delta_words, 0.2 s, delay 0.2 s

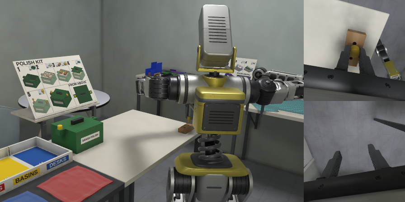R 547 447 1421, 0 100 0, -92 0 40, 60. L 239 534 1582, 0 100 0, 82 0 -57, 21. Base. Camera 610, 1 27 96, 100 -4 0

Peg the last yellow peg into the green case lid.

L left 3 up 5 near 1 tipaway 0 close 11 B500500500
